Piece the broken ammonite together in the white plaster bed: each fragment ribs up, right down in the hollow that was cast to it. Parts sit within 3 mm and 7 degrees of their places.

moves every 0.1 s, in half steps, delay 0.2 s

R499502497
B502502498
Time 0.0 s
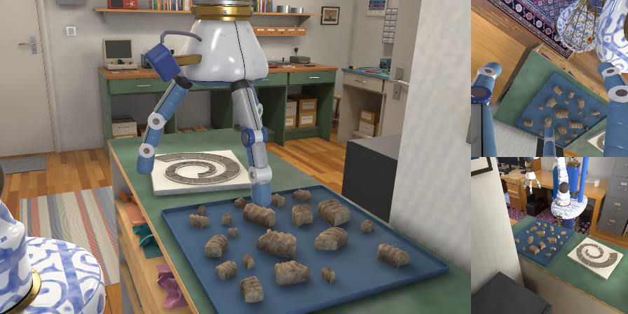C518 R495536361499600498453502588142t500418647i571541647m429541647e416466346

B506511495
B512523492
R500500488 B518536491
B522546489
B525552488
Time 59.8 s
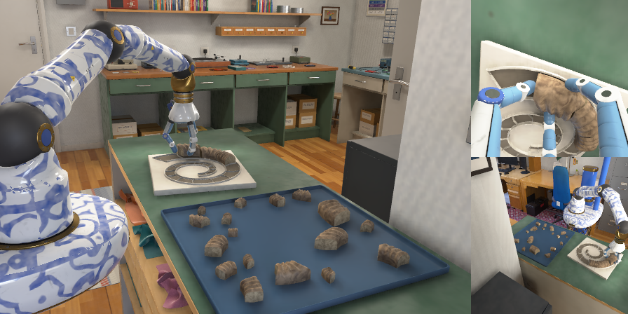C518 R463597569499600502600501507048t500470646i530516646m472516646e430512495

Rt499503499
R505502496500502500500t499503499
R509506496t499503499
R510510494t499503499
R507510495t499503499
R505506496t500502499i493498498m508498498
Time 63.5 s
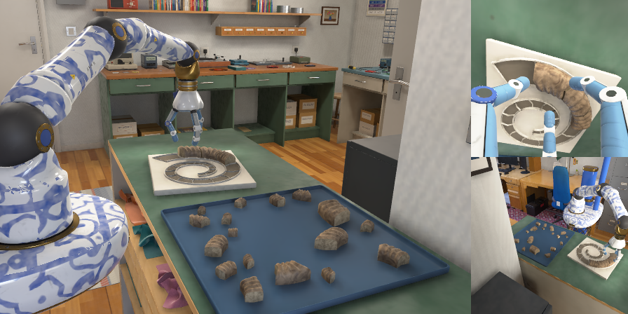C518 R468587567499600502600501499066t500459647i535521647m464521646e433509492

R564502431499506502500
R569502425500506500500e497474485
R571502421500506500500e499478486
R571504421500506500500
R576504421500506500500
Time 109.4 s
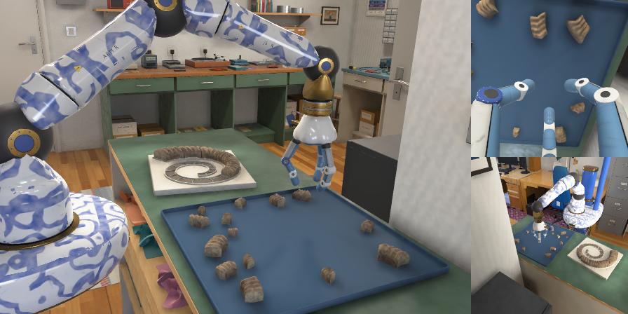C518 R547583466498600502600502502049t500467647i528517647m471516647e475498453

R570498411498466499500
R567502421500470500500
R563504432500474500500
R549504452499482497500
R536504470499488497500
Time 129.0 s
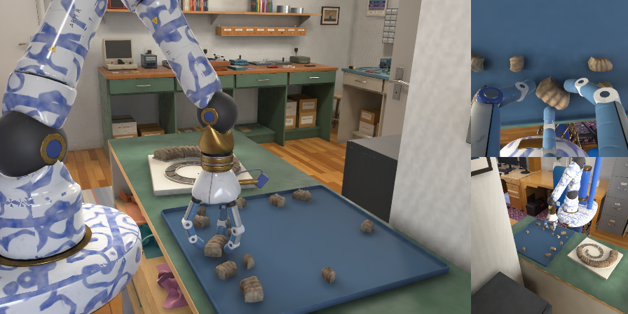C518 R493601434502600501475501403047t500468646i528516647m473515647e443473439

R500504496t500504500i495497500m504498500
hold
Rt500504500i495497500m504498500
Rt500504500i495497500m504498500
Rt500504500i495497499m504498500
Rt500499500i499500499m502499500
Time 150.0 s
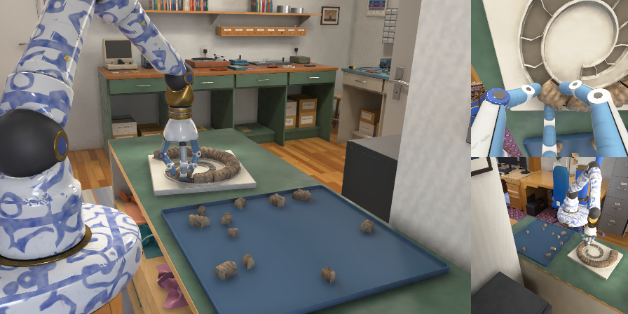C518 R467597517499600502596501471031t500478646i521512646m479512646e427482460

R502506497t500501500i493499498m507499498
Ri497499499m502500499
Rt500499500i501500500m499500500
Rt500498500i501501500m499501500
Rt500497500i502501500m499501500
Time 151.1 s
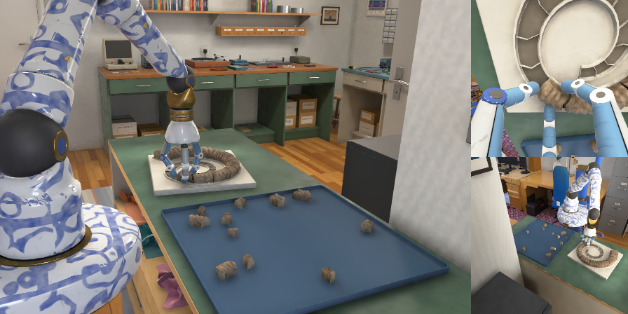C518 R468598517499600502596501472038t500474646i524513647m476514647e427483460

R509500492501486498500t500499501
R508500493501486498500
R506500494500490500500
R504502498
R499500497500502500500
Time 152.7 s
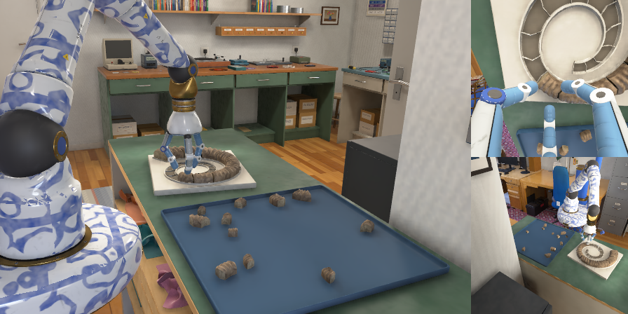C518 R469592517499600502598501478040t500472646i524513647m476514647e427480457

R530470485502502501500
R548490482500504500500t500499500
R569498480500504500500
R582500478500504500500
R591502474500506500500
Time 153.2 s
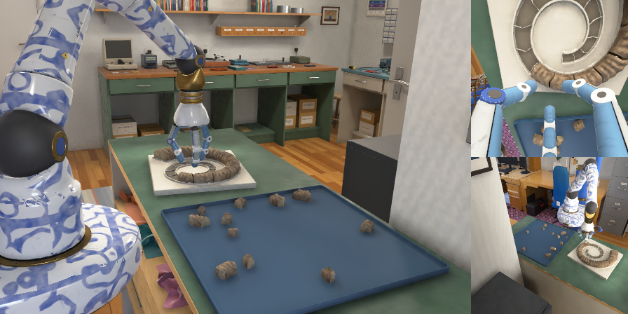C518 R478586514499600502597501477042t500470647i525514647m475515647e432479455

R594502474500506500500
R596502470500506500500
R598502467501506498500
R599500465501506498500
R598498467501504498500e562562529
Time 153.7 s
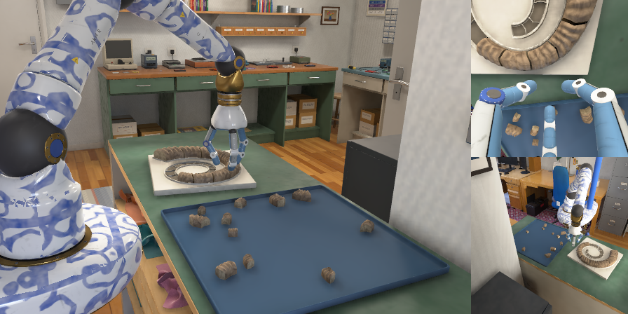C518 R500586509498600502596502472043t500470647i525514647m475515647e443484457

R598498467501504498500e565566528
R592500470501506498500
R588512472501506498500
R579524476501504498500
R563530479501504498500
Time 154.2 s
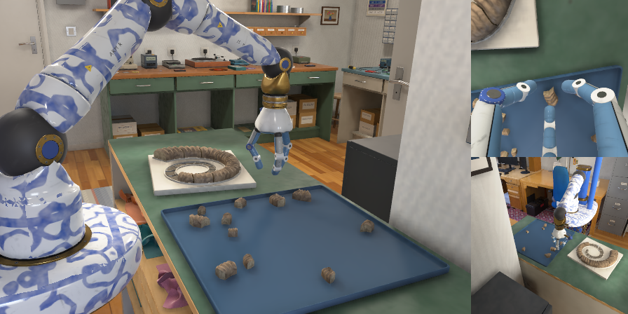C518 R530586501499600502594502467043t500470647i525514647m475515647e463496458

R545530482
R528528488501502498500
R512526491
R502516492
hold
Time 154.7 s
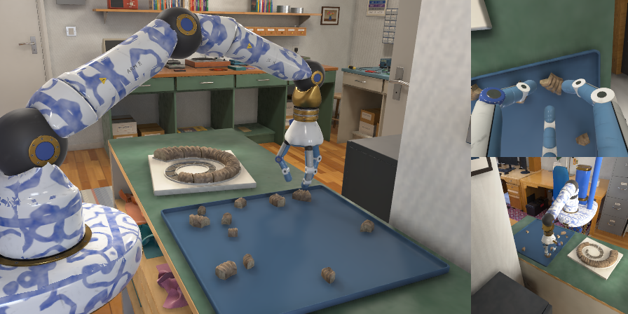C518 R544594497499600502593502464043t500470647i525514647m475515647e472506458

hold
hold
R498512499502502501500
R498524499
R499528497
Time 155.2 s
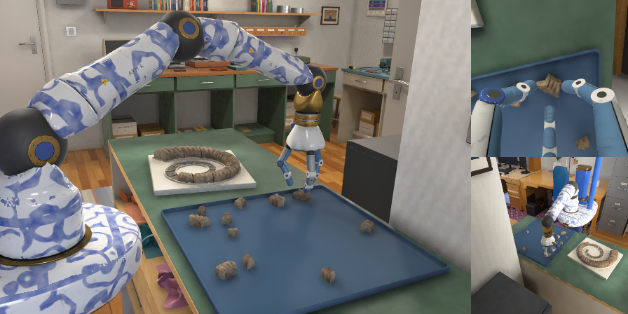C518 R544596497499600502593502464043t500470647i525514647m475515647e473507458

R498526496501500498500
R498518496
R499512495
R499506495
hold
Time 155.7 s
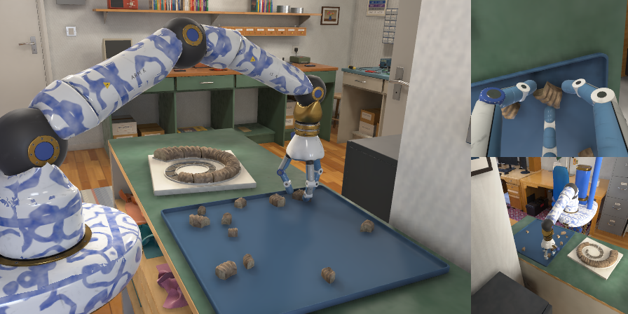C518 R545602498499600503593502463043t500470647i525514647m475515647e474510459

hold
Rt500504500i497498500m503498500
Rt500506500i495497500m505497500
hold
Rt500506500i495497500m505497500
Rt500506500i495497500m502498500
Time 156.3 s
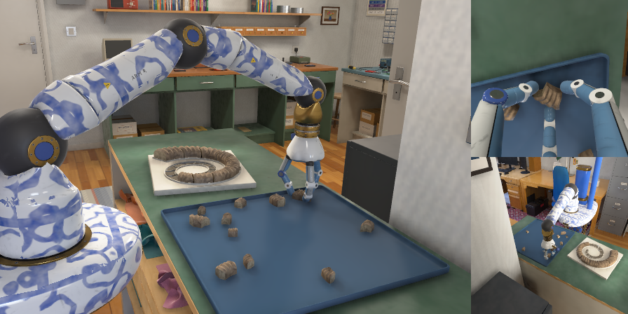C518 R545602498499600503593502463035t500474647i522513647m477513647e474510459

Rt500506499i499500499m501499499
Rt500502499i496499498m504498498
Rt500503498i492497496m510495496
Rt500504498i490496497m511494496
Ri491496497
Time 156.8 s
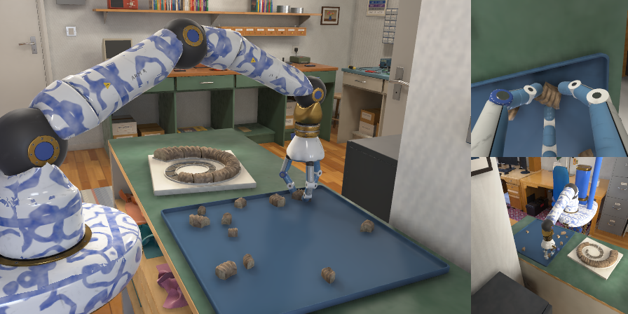C518 R545602498499600503593502463029t500480647i520511647m478512647e474510459

Ri492497497m509496496
Ri492498497
Rm510496497
hold
R497498494
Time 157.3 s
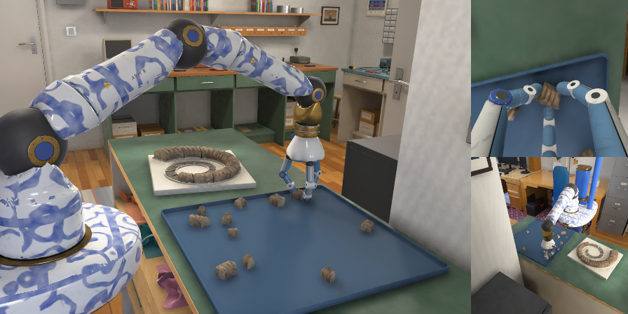C518 R545602498499600503593502463028t500480646i519510647m479511647e474510459

R497494494
R499488495
R498480496
R493466496500502500500i491499497
R485454498
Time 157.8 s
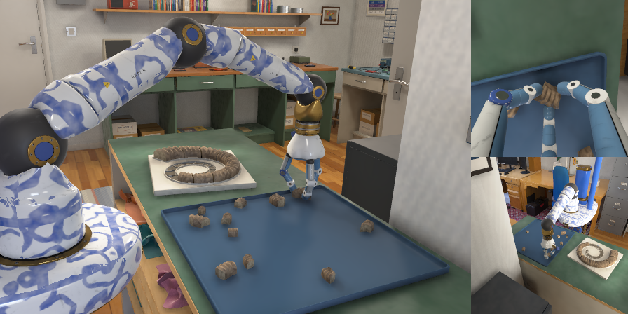C518 R545599498499600503593502463028t500480646i519510647m479512647e473509458

R468450502500506500500
R453452510500510500500
R433464516500512500500
R419480520500514500500
R408492523500518500500
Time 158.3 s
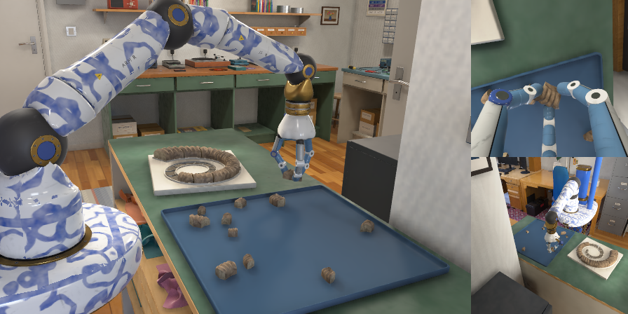C518 R535588501500600503590501457027t500481646i519510647m479512647e464498458

R402498526499520502500
R402498526499518502500t500503499m511497496e439500536
R400496525499518502500
R400496525500520500500
R398498528500520500500
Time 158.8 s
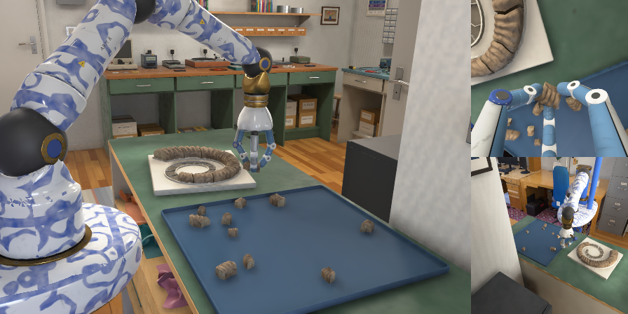C518 R509586508500600503581501442027t500481646i519510647m479512647e445488460

R400500529499520502500
R401502530499520502500
R401504530500518500500
R403504527500518500500
R413500526502518501500
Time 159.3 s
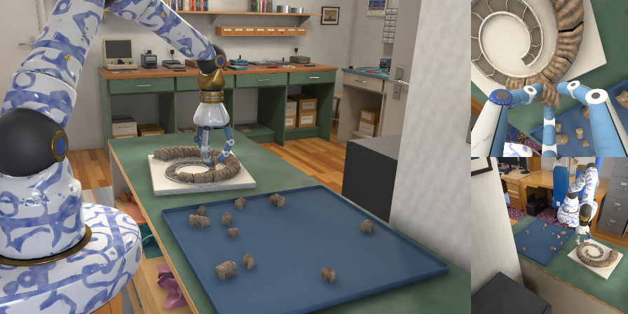C518 R482587517501600502569501428027t500481646i519510647m479512647e429483460

R426496524502516501500
R439498518500512500500
R455500511499508502500
R473508503499506502500
R487520499
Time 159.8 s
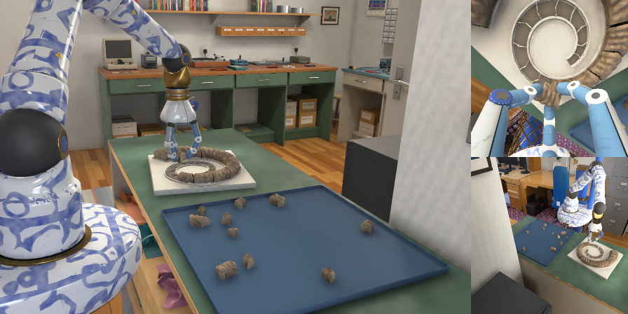C518 R463586523501600502559501419027t500481646i519510647m479512647e419482460

R495532497
R498538496
R499536495
R500530493
R500518493
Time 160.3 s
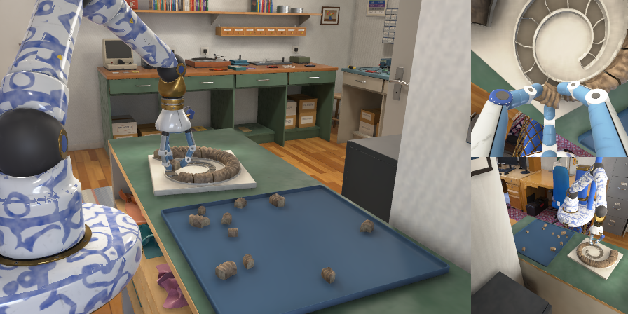C518 R461595524501600502558501419027t500481646i519510647m479512647e419485463

hold
hold
hold
R502502492503496499500
R504506489503492499500
R503506490500494500500
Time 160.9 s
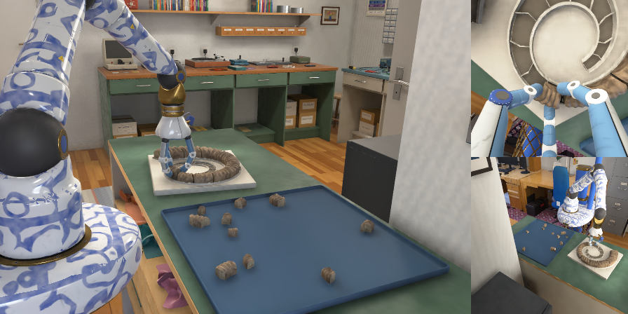C518 R461597523501600502558501419027t500481646i519510647m479512647e419485464

R501506494t500501499i494500498m509497496
Rt500501500i498500500m503499499
Rt500499500i501500500m499500500
Rt500499500i501501500m499501500
Rt500498500i501501500m498501500
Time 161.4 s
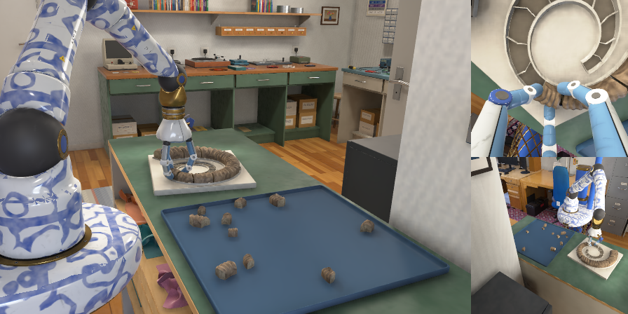C518 R462598522501600502561502421028t500480646i520510647m478512647e420486464

Rt500497500i502502500m498501500
Rt500494500i504503500m497502500
Ri504504499m498501499
Rm500500499
Ri500501500
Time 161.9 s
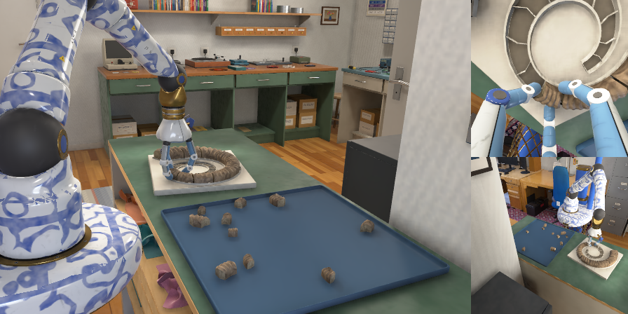C518 R462599522501600502561502421037t500475646i523512647m475514648e420486464

R500500496501498498500m501500500
R503500490501490498500t500499500
R507500488500484500500m501500500
R508500486500482500500
R507498488500482500500
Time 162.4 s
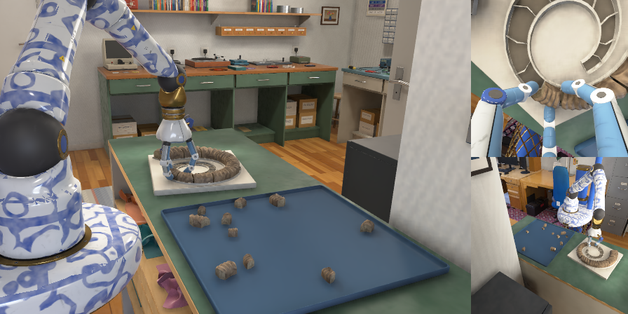C518 R462599522501600503564501423039t500473646i524514647m476514647e420485464

R506498490500488500500
Rt500501500
R499500497500502500500
R497496498500506500500t500504499i496498499m504498499
R494486499500506500500t500506498i492495497m508496497
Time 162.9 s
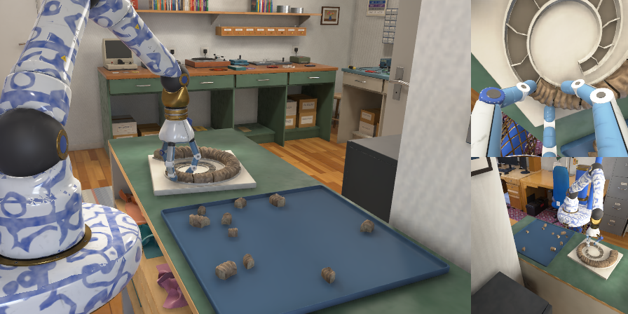C518 R464598520501600502573501431041t500470647i524514647m476514647e422484463

R496476500501504498500i494496497m507496497e490522522
R498470499501504498500t500503499i497498499m503498499e491522520
R498470499t500498501i506503502m495503502e497520521
R498482499e501522526
R499494497e503528530
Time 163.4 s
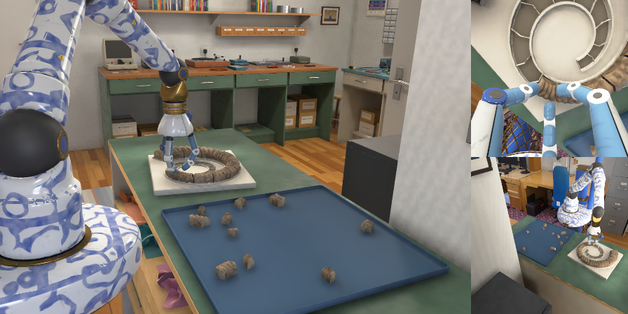C518 R463593521501600503569501428027t500476645i518510644m482510644e420483460

Re504530533
hold
R497500494
R486500487
R472498481
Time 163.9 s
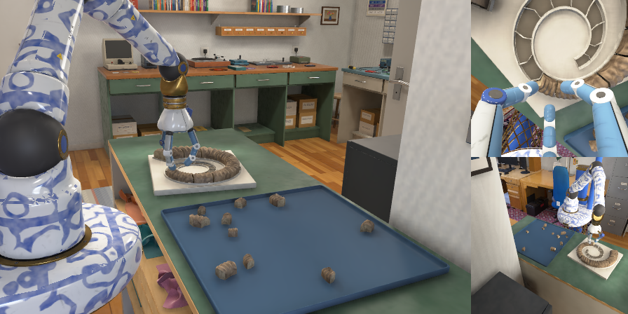C518 R463591521501600502569501428037t500473646i524513646m477514646e420482460

R456498472
R445498463
R435498460
R435498460
R449500468
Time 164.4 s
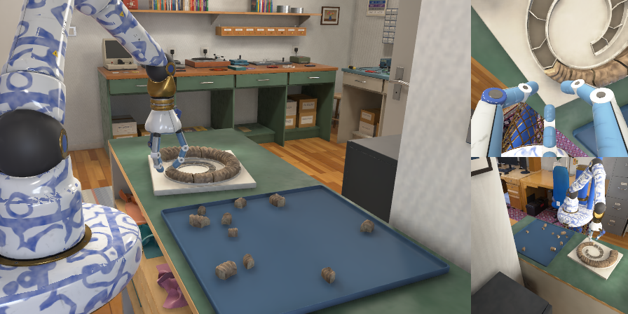C518 R453591515501600503569501428038t500473646i524513646m477514646e414477453

R465500477
R481500489
hold
hold
hold
